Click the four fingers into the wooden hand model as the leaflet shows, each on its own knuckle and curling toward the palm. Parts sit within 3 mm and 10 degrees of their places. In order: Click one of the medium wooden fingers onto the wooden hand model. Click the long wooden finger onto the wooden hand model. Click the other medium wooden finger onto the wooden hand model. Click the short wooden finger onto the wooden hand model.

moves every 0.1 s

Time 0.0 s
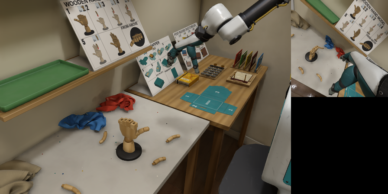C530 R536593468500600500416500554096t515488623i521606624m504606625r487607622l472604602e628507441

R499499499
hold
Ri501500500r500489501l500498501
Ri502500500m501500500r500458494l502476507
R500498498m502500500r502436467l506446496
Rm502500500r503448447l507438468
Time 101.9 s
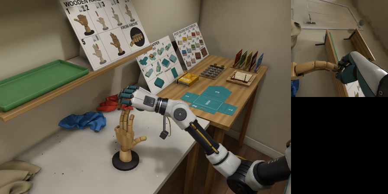C530 R478623452424529559440433455011t515535624i521561625m504561625r488557622l473558610e584659390

R499508499500498498500
R499508499500497496500
R499508499501497495500
R498507499502496494500
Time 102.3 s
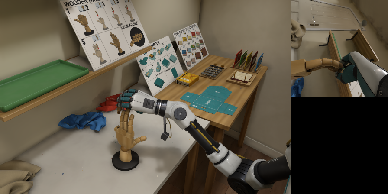C530 R478627452424532556439436453011t515535624i521561625m504561625r488557622l473558610e584658391

R498506498504494493500
R498504497505493493500
R497503496505493494500t501509497r499500500
R497503496506494495500
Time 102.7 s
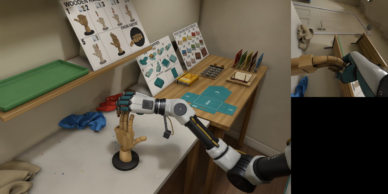C530 R477630452422536552437445445011t515535624i521561625m504561625r488557622l473558610e584656395

R498503496507494496500
R499503496508494498500m500499500r500498499
R499503495509495500500
R500503495509497502500
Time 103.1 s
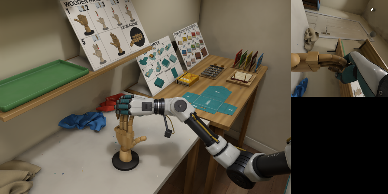C530 R476632451420533549441453434011t515535624i521561625m504561625r487556622l473558610e585655396

R500503494509499504500
R500503494510500505500
R500503494510501505500
R500504495510502503500
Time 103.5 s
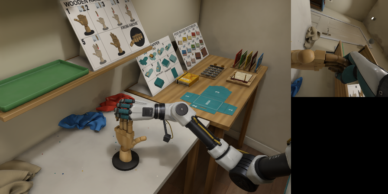C530 R476633449418522553443459428011t515535624i521561625m504561625r487556621l473558610e587656395

R500504495510503501500
R499504495510502499500r501500500
R499506494509500497500
R499506495508497496500
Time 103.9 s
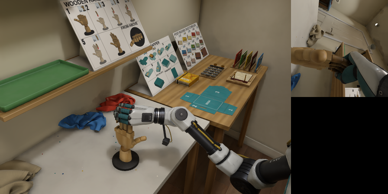C530 R475636448419515557441469425011t515535624i521561625m504561625r488557622l473558610e587658392

R500506496507495496500
R500505497506494496500
R500505497505496497500
R500503496504498498500
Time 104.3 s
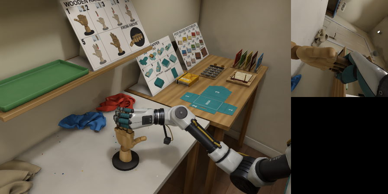C530 R475638447416514553445479419011t515535624i521561625m504561625r488557622l473558610e587657393

Rr499500500
hold
hold
R500499498500501500500r500498499
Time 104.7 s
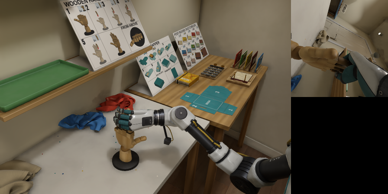C530 R475639446416514553445481418011t515535624i521561625m504561625r487557622l473558610e587658393

R500500498501502499500
R500501497502502499500
R500501497503502499500r501500500
hold
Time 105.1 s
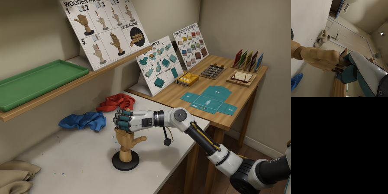C530 R475640446418514555443483420011t515535624i521561625m504561625r487556621l473558610e586659391

hold
hold
R501498498
R501498497500500499500
hold
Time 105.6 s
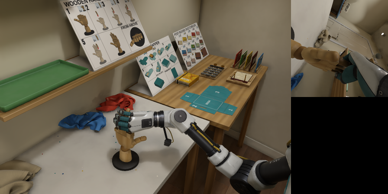C530 R475640446418514556443484420011t515535624i521561625m504561625r488557621l473558610e586659391

R500499498t502510497r500501500
hold
R500500499
R500501499
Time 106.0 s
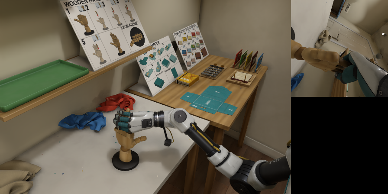C530 R475641446418514556443484420011t515535624i521561626m504561625r488558621l473558610e586659390

hold
R500502498
R500502498
hold
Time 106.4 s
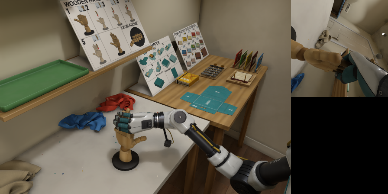C530 R475642446418514556442484420011t515535624i521561626m504562625r488558621l473558610e586659390

R500499499
hold
hold
hold
R500499498
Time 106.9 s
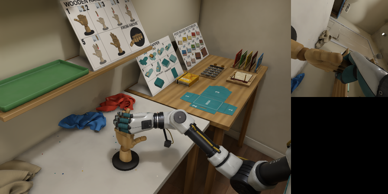C530 R475642446418514556442484420011t515535624i521561626m504562625r488558621l473558610e586659390

R500501498500500501500
R500502498
R501502498
R501502499
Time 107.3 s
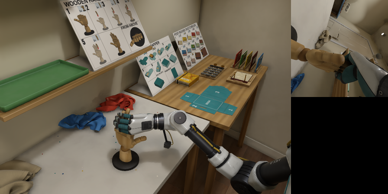C530 R475643446418514556443484420011t515535624i521561626m504562625r488558621l473558610e587659390

R500503499
R500504499t502512496i500491497
Rt503513495m500498499r500499500
R500503498t504514495i500490497
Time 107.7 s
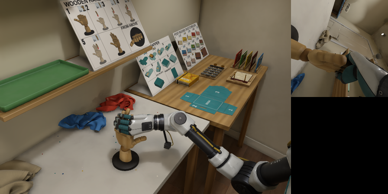C530 R476644446418513556443484420011t513535624i521561625m504562625r488558622l473558610e587659390

hold
Rt505515494i500490496m500497499
Rr500498499l500499499
hold
R499500499t505517494i499490496
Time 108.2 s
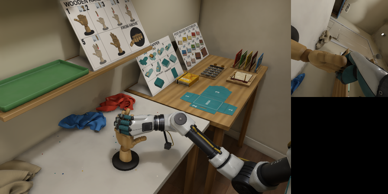C530 R476644445418514556443484420007t514538622i522558624m503561625r488558621l472559609e587660390

R499497499t505513496i499492498r500499500
R498495500t504506499i499497500m500499500
R498494500t503503499i500499500
R498493500
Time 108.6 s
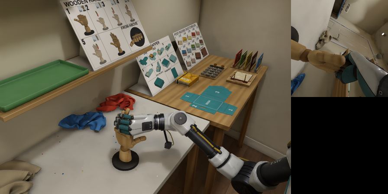C530 R476644446418514556443484420007t516537623i521558625m503561625r488557622l472559609e587660390

hold
R499494499t500504499r500499500l501499500
Rt499504499
Rt498504499m501499499
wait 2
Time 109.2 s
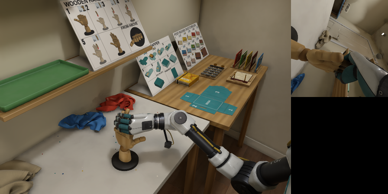C530 R476643446418514556443484420007t517537623i521558625m504560625r488556621l473559609e587659390

R499497500
R499498500t498503499
Rt500501500i500499500
Rt500499500i500501500m500501500r500501500l500501500
Rt500496500i500503500m500504500r500504500l500503500
Rt500494500i500506500m500506500r500506500l499505500
Rt499480501i500515500m500516500r500520500l499519500
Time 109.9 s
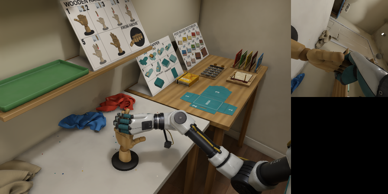C530 R475643446418514556443484420016t517533623i522563625m504565625r488561621l472563609e587659390

Rt499469501i500533499m500521501r500527501l500529500
Rt498475501i500525500l501525499
Ri499514500m500513500r500513500l502511499
R500498498m500507500r500507499l501504499
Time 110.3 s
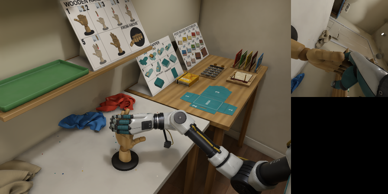C530 R475643446418514556443484420068t515505624i521590625m504586625r487586622l473589609e587659390

hold
hold
R501498498
R504497494
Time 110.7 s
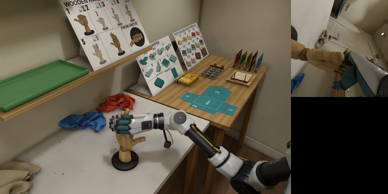C530 R475643446418514556443484420070t515505624i521589625m504589626r487590622l473590609e587659390

R508495488
R515493483
R521491479t500495500i500505500m500505500r500505500l499505498
R526491477
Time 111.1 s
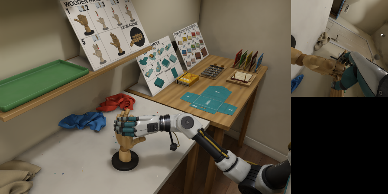C530 R482641439418514556443484420074t515502624i521592625m504591626r487592622l473591608e593662387

R529489475m500505500l499505498
R533487473t500487499i500512500m500514500r500513500l499512494
R535485473
R533484475
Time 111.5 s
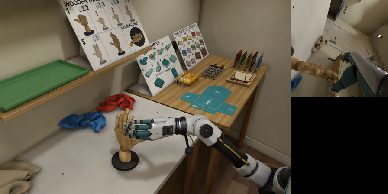C530 R495636429418514556443484420096t515489623i521604624m504605626r487605622l473600605e608663386

R529484478i500503499
R522486482i500501500
R515489486
R507494492
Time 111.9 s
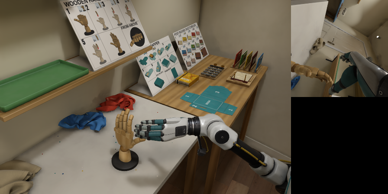C530 R504631423418514556443484420096t515488623i521606624m504606626r487606622l472601604e622659387

hold
R499499499
hold
hold
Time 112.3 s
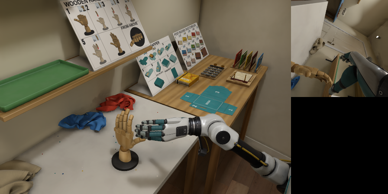C530 R504631423418514556443484420096t515488623i521606624m504606626r487606622l472601604e623659387

hold
hold
R499499499
hold
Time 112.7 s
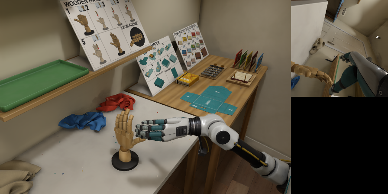C530 R504631423418514556443484420096t515488623i521606624m504606626r487606622l472601604e623659387

hold
R499499499
hold
hold
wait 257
done
